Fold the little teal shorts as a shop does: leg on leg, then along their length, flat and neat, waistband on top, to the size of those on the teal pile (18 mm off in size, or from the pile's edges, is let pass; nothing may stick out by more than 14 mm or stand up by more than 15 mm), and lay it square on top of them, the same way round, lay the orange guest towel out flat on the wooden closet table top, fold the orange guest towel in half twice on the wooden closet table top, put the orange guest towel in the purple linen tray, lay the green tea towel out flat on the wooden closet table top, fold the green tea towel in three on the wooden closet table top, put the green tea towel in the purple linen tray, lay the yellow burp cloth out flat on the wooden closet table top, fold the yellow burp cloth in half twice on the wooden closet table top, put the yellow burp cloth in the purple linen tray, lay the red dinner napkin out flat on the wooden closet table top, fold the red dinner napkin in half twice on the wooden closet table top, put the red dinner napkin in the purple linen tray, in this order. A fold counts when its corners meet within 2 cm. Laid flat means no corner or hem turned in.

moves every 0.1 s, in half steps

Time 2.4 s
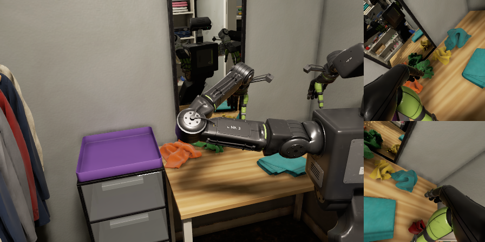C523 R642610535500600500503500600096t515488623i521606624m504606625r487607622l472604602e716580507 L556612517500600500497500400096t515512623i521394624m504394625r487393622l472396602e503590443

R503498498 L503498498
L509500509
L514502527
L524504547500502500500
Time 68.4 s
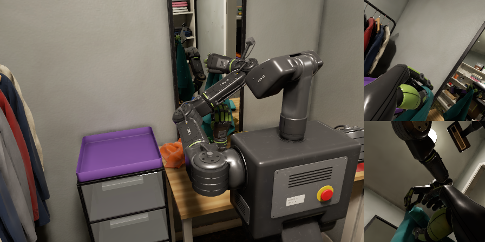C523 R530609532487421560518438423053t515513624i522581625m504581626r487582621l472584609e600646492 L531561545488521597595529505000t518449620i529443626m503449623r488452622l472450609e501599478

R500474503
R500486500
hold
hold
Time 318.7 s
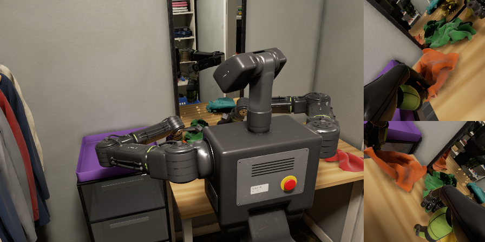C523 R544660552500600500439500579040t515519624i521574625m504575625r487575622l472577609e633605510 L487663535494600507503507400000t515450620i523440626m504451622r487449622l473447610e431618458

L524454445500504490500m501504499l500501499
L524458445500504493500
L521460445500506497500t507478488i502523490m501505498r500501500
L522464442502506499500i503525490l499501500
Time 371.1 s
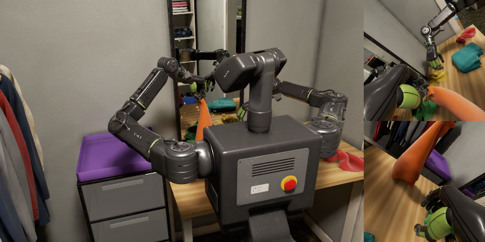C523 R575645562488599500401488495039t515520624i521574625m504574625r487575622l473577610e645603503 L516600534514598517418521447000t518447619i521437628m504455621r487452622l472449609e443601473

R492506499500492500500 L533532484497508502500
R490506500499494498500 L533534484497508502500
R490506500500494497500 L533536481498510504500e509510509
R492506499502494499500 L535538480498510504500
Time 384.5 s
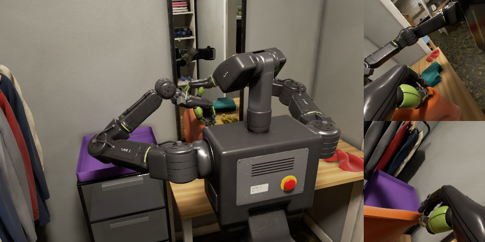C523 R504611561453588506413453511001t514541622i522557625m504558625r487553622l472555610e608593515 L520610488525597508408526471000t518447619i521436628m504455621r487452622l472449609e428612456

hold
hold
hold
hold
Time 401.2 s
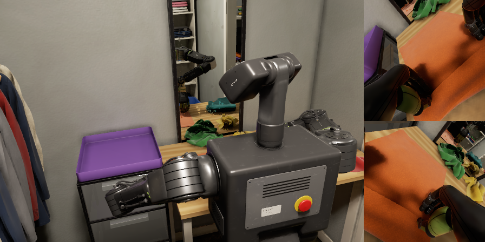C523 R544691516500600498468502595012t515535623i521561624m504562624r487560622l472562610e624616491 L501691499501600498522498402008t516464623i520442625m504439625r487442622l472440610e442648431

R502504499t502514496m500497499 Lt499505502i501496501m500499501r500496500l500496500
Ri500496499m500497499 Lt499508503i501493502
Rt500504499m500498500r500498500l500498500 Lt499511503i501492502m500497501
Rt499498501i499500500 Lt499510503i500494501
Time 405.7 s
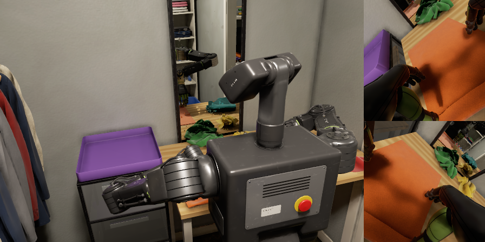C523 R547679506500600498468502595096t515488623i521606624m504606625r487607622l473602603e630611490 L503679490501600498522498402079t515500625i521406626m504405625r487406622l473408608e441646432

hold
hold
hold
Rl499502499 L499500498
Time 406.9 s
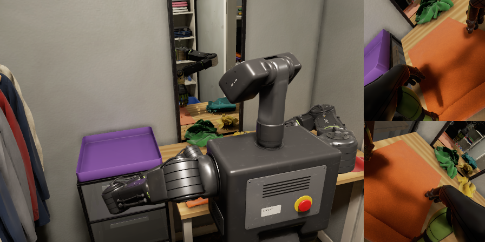C523 R548679506500600498468502595096t515488623i521606624m504606625r487607622l472604602e630611490 L502680490501600498522498402079t515500625i521406626m504406625r487405622l472404607e440646431

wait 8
R501500494t500504501i500496501m500496500r500496500l500498501 L501498494t500499500m500502500r500502500l500499500
R502502489t500511502i500491501m500494500r500494500l500496502 L503500490t500497500m500501500r500505500l500504502
R501504482500502500500i500492501m500488500r500489500l500492504e494500502 L504506485500498500500t501485501i500506501m500504500
R501506477500504500500t500513501i500489500m500488500r500489500 L505508484t500492500i500508500m500510500r500509500l500507502
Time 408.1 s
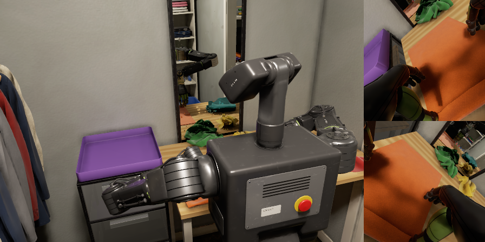C523 R548680504501600498469502595087t515496624i521598625m504600625r487600622l472600605e629611490 L502680489501600498523498403074t515496625i521407626m504407625r487409622l472408608e440646431

R501506477t500512500i500488500m500488500r500489500l500495502 L505508484500498500500t500492499i500509499m500512500r500511500l500511501
R501510477499502498500t500511500i500488500m500488500r500489500l501493503 L505508484t499494499i500506499m500512500r500512500l500510500
R503512480499502498500t500512500i500488500m500488500r500489500l500488503 L504510485498498501500t500492500i500510500m500511500r500510500l500508499
R503512483498504501500t500512500i500488500m500488500r500489500l500483502 L501512487497498500500t500490500i500512500m500509500r500509500l500509499
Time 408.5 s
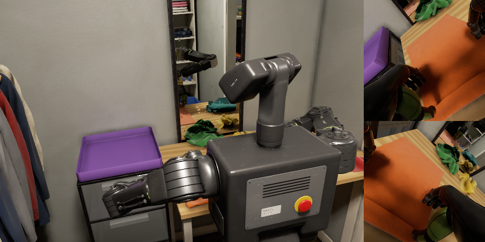C523 R548683500501600498471503596058t515510625i521583625m504584625r487585622l472590609e628613490 L503683486500600498524498403050t515485624i521418626m504422626r487423622l473420609e441648430

R501510487t500510500i500488500m500488500r500488500 L500512490499498498500t500490500i500512500m500511500l500506500
R500512490500502500500t500509500i500488500m500488500r500488500l500490499 L500512493500498500500t500490500i500513500m500506500r500506500l500510500
R501514494499502498500t500509500i500489500m500488500r500487500l500489500 L501514494t500495500i500506500m500506500r500506500l500505500
R503516498t500510500i500495500m500495500r500494500l500495500 L502516496t500496500i500505500m500505500r500506500l500505500
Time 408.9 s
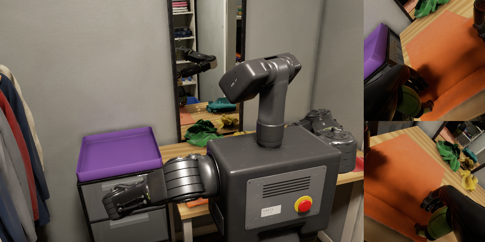C523 R548686498501600497473503596031t515522625i521568626m504568625r487570622l472573609e627615490 L503686484501600497525497403026t515474625i521434626m504432626r487431622l473430609e441649428

R502518499t500504500i500496500m500496500r500495499l500495500 L502518499t500497499i500504499m500502499l500503500e499502498
R500520497i500499500m500499500l500497500 L502520499t501489497i500508498m500503499
R499520498t500504498i500496499m500497499r500498500e493508500 L502520499t500497499i500502499
R500516500t500501500i500499500m500499500 L502520499t500493498i500503499m500503499
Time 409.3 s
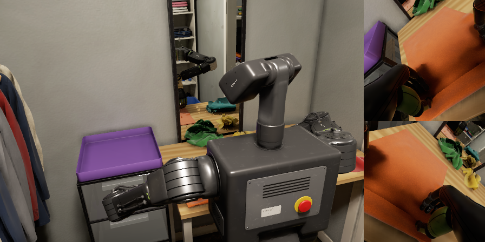C523 R548690498501600496473504596022t515528624i521564625m504565625r487565621l472567609e627618490 L504690484501600497525497403014t516467623i521440624m504436625r487435622l473433609e441650427

R500510500t500505499i500497500m500499500r500494500l500494500 L502512499t499505501i500497501m500499500r500501500l500501500
R502506499t500508498i500496499m500498499 Lt500500501i500500501m500499500r500506500l500506500
Rt501509498r500495500l500495500 Lt501496500i500502500m500500501
R502504499t500506499m500498500 Lt501495499i500503499m500502500
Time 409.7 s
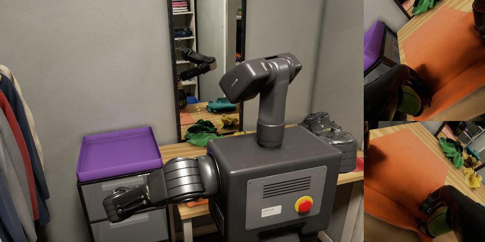C523 R548691498501600497473504596014t515533623i521560624m504563624r487559621l472562609e626618490 L504691484501600497525497403013t515466623i521439625m504436624r487439622l473438609e441650427

Rt500502500i500499500m500499500r500499500 Lt501497499r500503500l500502500
Ri500501500r500499500l500499500 Lt500499500i500501500m500501500l500502500
Rt500499500r500499500 Lt500502501i500499501
Rr500499500l500499500 L500504497t500503501
Ri500501501m500500501
R501504502t500498501i500502501m500501501r500502500l500502500 L498506501t500504501i500497500m500499500r500498500l499498500
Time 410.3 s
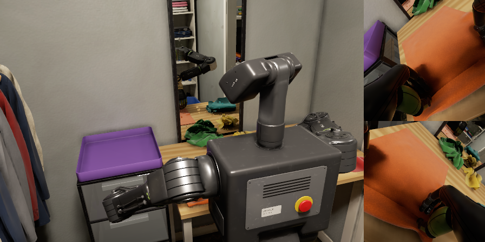C523 R548691498501600497473504596014t515532623i521561625m504562625r487558622l472560609e626618490 L504691484501600497525497403011t515465623i521441625m504438624r487442622l473441609e441650427

R499502506t500494501i500507501m500505501r500509500l500508500 L498504504t500508502i500493501m500495501r500492500l499492500
R498502511t500490501i500511501m500510500r500514500l501511500 L497504510t500513501i500487501m500490501r500486500l498486500
R498504514t500493500i500508500m500507500r500509500 L495504514t500510501i500491501m500493501r500491500l500491500
R498504514t500485500i500514500m500514500r500511500l500513500 L495506514t500518501i500484500m500485501r500490500l500487500
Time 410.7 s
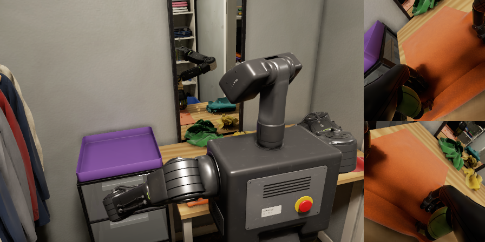C523 R547691501501600496473504596032t515523624i521569625m504570625r487571622l473573609e626618490 L503691487501600497525497403030t515476624i521431625m504431625r487429622l472427609e441650428

R499504513t500490500i500510500m500509500r500505500l499506500 L495504514t500511501i500490500m500491501r500496500l501495500
R499502513t500482500i500519500m499518500r500512500l500509500 L497504512t500521500i500479499m499481500r500488500l501488500
R498502511t500486500i500513499m499512500r500505500l500505500 L498504511t499514500i500489500m499489500r500495500l501496500
R499502508t499479499i500520498m500519499r500512500l500513499 L497504510t500523498i500480498m499480498r500487500l501490500
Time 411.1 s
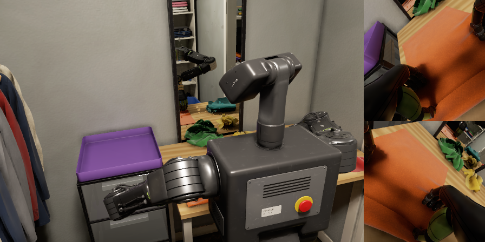C523 R547691503501600496473504596058t515510624i521583624m504583624r487580622l473582610e626618490 L502691490501600497525497403056t515488624i521415625m504418625r487421622l473418609e442650428

R499502508i501515499m500514500r500506500l500508500 L498504507t500518498i500488499m500485499r500493500l500494500
R498502507t500480498i501520498m500520499r500512500l500509498 L498504504t500524497i500482498m500479498r500487499l500491498
R498502504t500484498i501515498m500517499r500509500l500505498 L498504504t500520497i500486498m500484499r500491499l500492497
R498502504t501486498i500515498m500518499r500511500l500508497 L498502504t500517497i500485498m500482499r500489500l499490496
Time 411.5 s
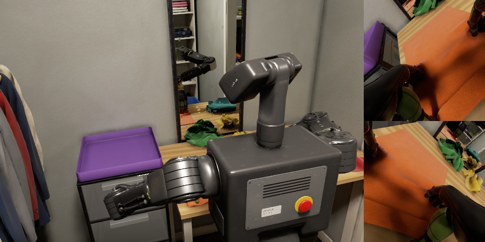C523 R546692504501600497473503596096t515488622i522605622m504603623r487594622l473590609e625618490 L502692491501600497525497403096t515512622i521396623m504398623r487407621l473406607e442650429

R499500506t500499501i500510498m500514499r500509500l499509496 L500502503t500513497i500489498m501485499r500491500l499492496
Ri500506498m500513499r500509500l500507497 L500502503t500507499i500496500m501486499r500491500l499493496
R501500502t500503501i500500499m500510499r500507500l500507497 Lt500497502i500504502m501490499r500492500l500494497
Ri500497501m500505500r500505500l500507497 L500500500t500492503i500506502m500494500r500494500l501497499
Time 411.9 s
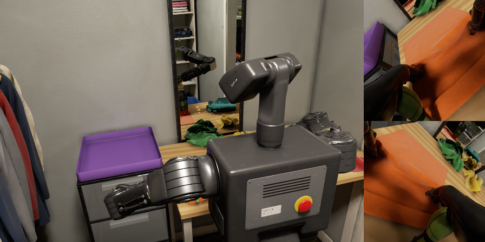C523 R546692505501600497473503596096t515488623i521609623m504617623r487606622l473601604e625618490 L502692492501600498525498403096t515517621i521390623m505382622r487394622l472396603e442650429

Rt500499500i500497501m500501501l499507496 Lt500492503i500506503m500499501l501499500
Ri500498501m500498501 Li500506502m500502502l500499500
Rm500496501 Li500505502m500504502
Rm500494502 Li500505502m499506502
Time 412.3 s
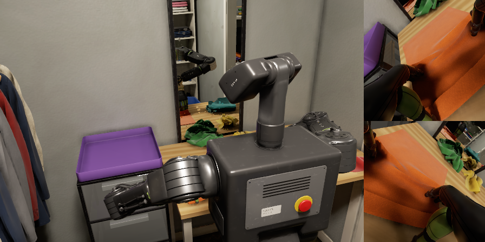C523 R546692506501600497473503596096t515487623i521607624m504616623r487607622l473602603e625618490 L501692493501600498525498403096t515512623i521393624m505384624r487393622l472396602e442649429

Rm500493502 Lm499507502
Ri500499500m500492502 Lm499509502
Rm500491502 Li500503501m500509502
Rm500491502l499502499 Lm500509501
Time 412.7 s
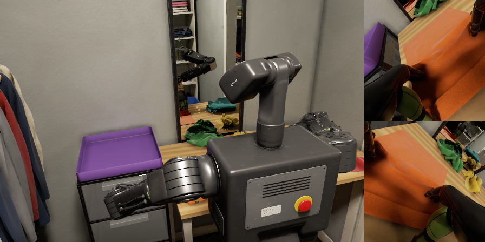C523 R546691506501600498473503596096t515488623i521606624m504611625r487607622l473602603e625618490 L501692493501600498525498403096t515512623i521396625m504390625r487393622l472396602e442649429

Rm500491501 Lm500508501
Rm500492501 Li500501500m500508501
Rm500493501 Li501500500
hold
Li500499499
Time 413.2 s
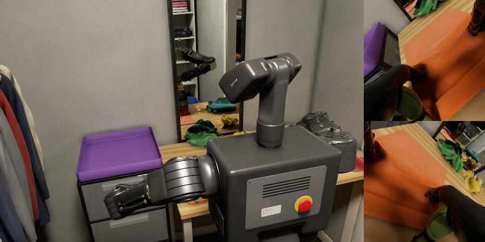C523 R546691506501600498473502596096t515488623i521606624m504606625r487607622l472604602e625618490 L501691493500600499525498403096t515512623i522396625m504394625r487393622l472396602e442649429

hold
Li500499499
Lm500504502
Rm500496502 Li500499500
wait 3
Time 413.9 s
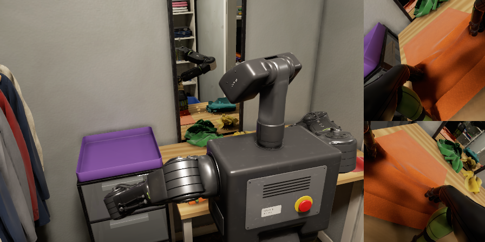C523 R546691506501600498473502596096t515487623i521606624m504606625r487607622l472604602e625618490 L501691493500600499525499403096t515512623i521394624m504394626r487393622l472396602e442649429

Rm500497501
hold
hold
Rm500497500
Lm501504500
Rm500498500
hold
Lm500503501
hold
hold
hold
Rm500498501
hold
hold
hold
hold
hold
Rm500499501
Lm500503501
hold
hold
hold
hold
hold
Rm501499500
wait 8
R500498497 L502498496
R500492497m500499501 L500492497
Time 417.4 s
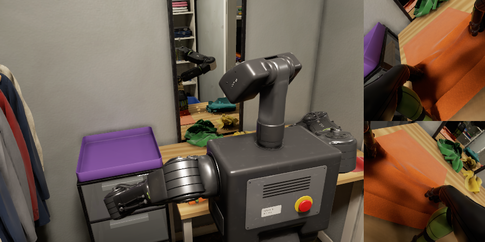C523 R546691506501600498473503596096t515487623i521606624m504606625r487607622l472604602e625618490 L501691493500600498525498403096t515512623i521394624m504394625r487393622l472396602e442649429

R500482497e500484503 L500484497
R500474497 L500476497
R500470497m500500499 L500472497m500499500
R500470497m500501499 L500470497m500497499
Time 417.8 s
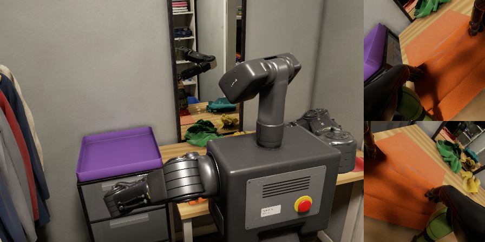C523 R546687505501600497473503596096t515487623i521606624m504605626r487607622l472604602e626615491 L501687492501600497525497403096t515512623i521394624m504396626r487393622l472396602e442648430

R500472500 L500472497
R502474499 L502472499
R502478499 L502476499
R502484499 L500482497
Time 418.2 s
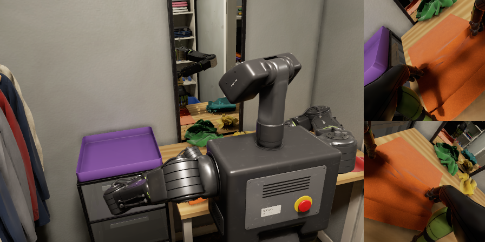C523 R546682505501600497473503596096t515487623i521606624m504606625r487607622l472604602e627612491 L501682492501600497525497403096t515512623i521394624m504394625r487393622l472396602e441647432

hold
hold
hold
hold
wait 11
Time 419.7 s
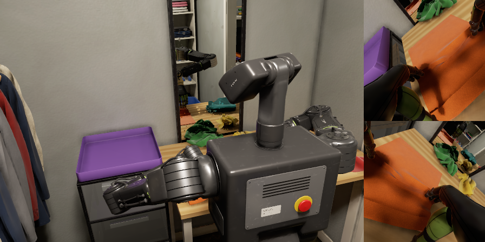C523 R546681506501600497473504596096t515488623i521606624m504606625r487607622l472604602e627611491 L501681492501600497525497403096t515512623i521394624m504394625r487393622l472396602e441646432

R494498495t500503501i500497501m500497500r500497500l500498501 L503498525502502499500t500497501i500503501m500503500r501503500l500502501e503492515
R487498492500496500500t500504501i500493502m500498500r500491500l500494503 L506496552504506499500t500491501i500509501m500505500r501505500l500503502
R479500491501492502500t500504501i500492501m500495500r500496500l500497501 L509496580506512501500t500492501i500508501m500505500r500505500
R472500488501492502500t500509501i500493501m500489501r500492500l500495503e478498507 L512498598507516500500t500493500i500507500m500510500r500510500l500506503
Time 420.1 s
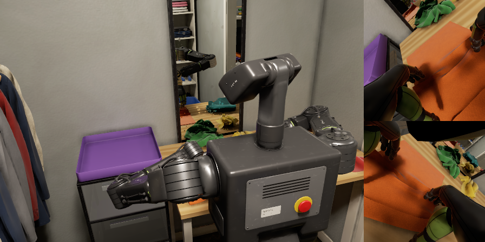C523 R543681504500600497470503595093t515492624i521598626m504602625r487600622l472600605e625612491 L503681505501600499519499402088t515504624i521403625m504399625r488398622l472398604e444645437

R471502487502492499500t500509500i500496500m500488500r500496500l501494503e471498508 L512498605510518500500t500494500i500506500m500511500r500511500l500508504
R472502486502490499500t500510500i500490500m500488500r500489500l501489505e475502506 L511498603512518499500t500489500i500512500m500510500r500512500l500508504
R474504484501490502500t500511500i500489500m500490500r500489500l501492503e481506504 L511500596512518499500t500493500i500507500m500506500r500505500l500507503
R475500486501490502500t500504500i500498500m500499500r500493500 L508498593512518499500t500489500i500511500m500510500r500509500l500510502
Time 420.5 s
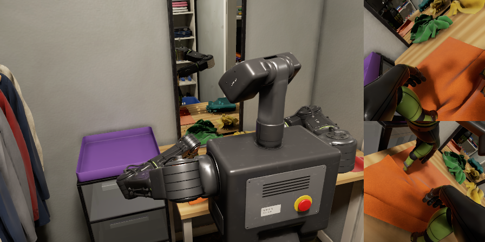C523 R537682502501600498463502593067t515505625i521587626m504587625r487588622l473589609e619612493 L505682528502600506505506400068t515495624i521413625m504411625r488411622l472408608e450642445

R479500488501490502500t500511500i500497500m500497500r500494500l500496500 L505502585512518499500t500494500i500506500m500511500r500510500l500511501
R479498488501490502500i500491500m500490500r500492500l499493500 L506500580512516499500t500490500i500511500m500512500r500512500l500510500
R481500487501492502500t500511500m500488500r500489500l499493499 L508502571512516499500t500489500i500505500m500511500r500511500l500510500
R483498487503492500500t500510500i500489500m500488500r500488500 L507502564512518499500t500489500i500510500m500509500r500509500l500509500
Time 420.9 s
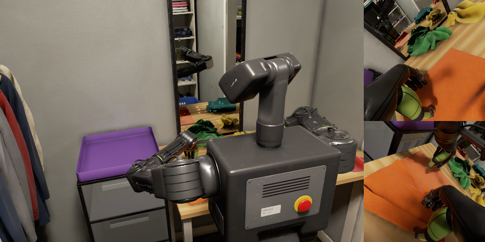C523 R532682499500600499457501590048t515516625i521579626m505578626r487578622l473579610e616613493 L506682545503599512493513401043t515482624i521423625m504425625r488425622l472423609e457640451

R486498491502490499500t500510500i500488500m499488500r500488499l500493499 L504504556510518500500t500490500i500511500m500510500r500507500
R487498492500490500500t500509500i500487500m499488500r500487499l500489500 L504504549510518500500t500491500i500511500m500509500r500510500l500509500
R491498494501492502500t500510500i500487500m500487500r500489500l500488500 L504504539512518499500t500490500i500511500m500510500r500511500l500511500
R494498495501490502500t500504500i500493500m500494500r500495500l500495500 L502504530512516499500t500497500i500504500m500505500r500505500l500505500
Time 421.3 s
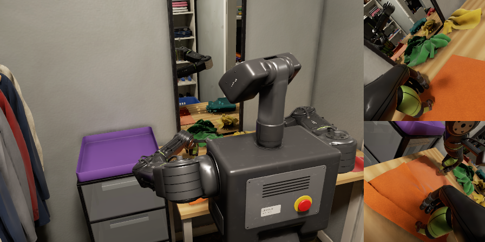C523 R530682498500600500451500587021t515527625i521564626m504563626r487563622l473568609e614613494 L507684555506598519480519404019t515471624i521437625m504437625r488437622l472435609e462639455

R495500496500490500500t500504500i500493500m500494500r500495500l500495500 L501506519510516500500t500497500i500505500m500505500r500506500l500506500
R496498498500492500500t500504500i500493500m500494500r500495500l500495500 L503508510510516500500t500497500i500505500m500505500r500505500l500506500e502496503
R499498498t500505500i500493500r500495500 L501510504507510500500m500505500r500506500
Rt500506499i500493499m500494499r500495500l500495500 L499514498t500495500i500505500m500505500r500506500l500506500
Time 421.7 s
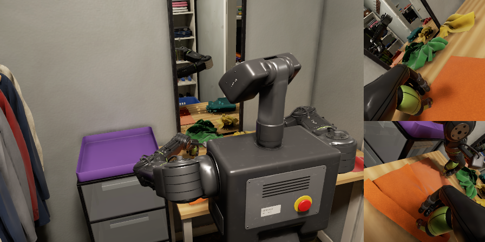C523 R529682498500600500446501584009t515532625i521556626m504556626r487558622l473563609e615613494 L507686558507597523471524407011t516468624i521442625m504443625r488443622l472441609e463638456

Rt500506499i500493499m500494499r500495500l500495500 L501520494t499495500i500505500m500505500r500506500l500506500
Rt500505500m500495500r500495500l500495500 L502520496t499495500i500505500m500505500r500506500l500506500
Rr500495500l500495500 L502520499t500495500i500505500m500505500
Rt500503500i500499500l500495500 L502520499t500495500
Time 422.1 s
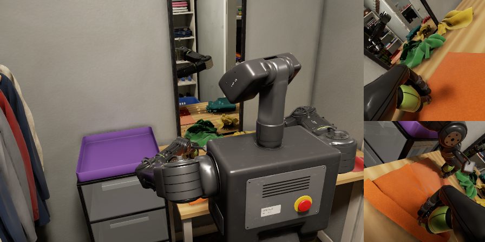C523 R529682498500600500446500584000t515537624i521550625m504551626r487552622l473556609e615613494 L507691558507597523471524407000t515462624i521448626m504449626r488449622l472447609e464640456

Rt500505500l500496500 L500514497t500495500i500504499m500504500r500503500l500502500
Rt500505500 L498510497t500495500i500505499m500504500r500504500l500504500
L497510500t501495500
Rt500506498i499496499m500498499 L498510501t501494500m500503499
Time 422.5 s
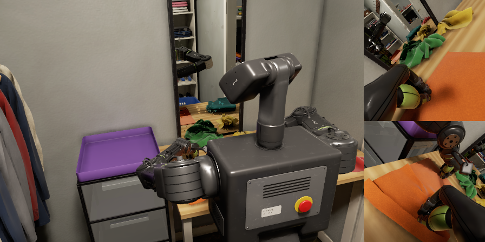C523 R529682498500600500447500584000t515540625i521552626m504551626r487550622l473553609e615613494 L508691558508597524471525408000t514458625i522449626m504451626r488453622l472451609e465640456

R500500500t501510496i499494497m500497498 L498510504t501495499i499502499
R502500499t501513494i499491496m500496498 L496512505t502485494i498510497m501506497
R502502499t502515494i499490496 L496510505t504471487i497518492m501509495
Rt502515494 L495510506t505463481i497523489m501511494
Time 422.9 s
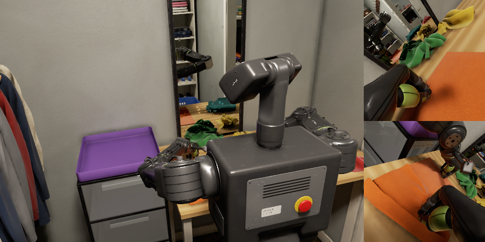C523 R529683498500600499446501584000t515543623i521551626m504549625r487550622l473553609e615613493 L508692560508597524471525408000t514453624i523449626m504454625r488453622l472451609e467640457

R500502500 L494508509
R499502498 L494506509
R499504498 L493506510t505469483
R500504500m501497498 L492506513
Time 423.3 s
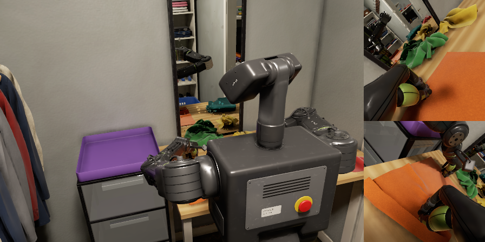C523 R529684498500600500447501584000t514544623i521551626m504549625r487550622l473553609e615614493 L507692563508597524471525408000t514451624i522450626m505454625r488453622l472451609e469639459

R500504500 L493506515
R502504499 L493508515
R502506499 L493508518
R502506499 L493508518
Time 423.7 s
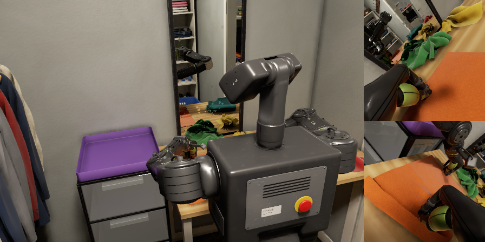C523 R529685498500600500446500584000t514544623i521551626m504549624r487550622l473553609e615615493 L506692567508597524471525408000t514451624i522450626m505454625r488453622l472451609e474637461

R500504500e498498501 L495508514
R499502498e498496501 L496508508
Re498498501 L497508502
hold
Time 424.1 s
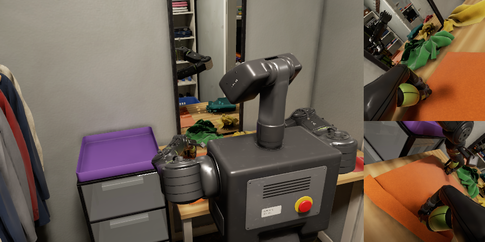C523 R529686498500600499446501584000t514544623i521551626m504549624r487550622l473553609e614615493 L505692569508597524471525408000t514451623i522450626m505454625r488453622l472451609e479636463

hold
hold
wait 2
R502504499
R502510499
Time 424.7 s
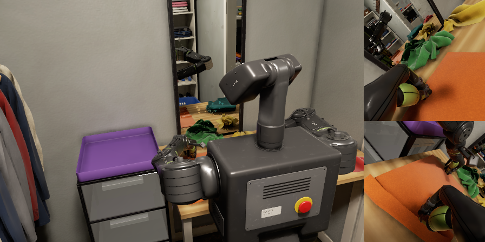C523 R529686498500600500446500584000t514544623i521551626m504549624r487550622l473553609e614615493 L505692569507597524471525408000t514451623i522450626m505454625r488453622l472451609e479636463

R502518496
R502522493
R502520493
R502516493i499488495m500495498r500496500l500498500
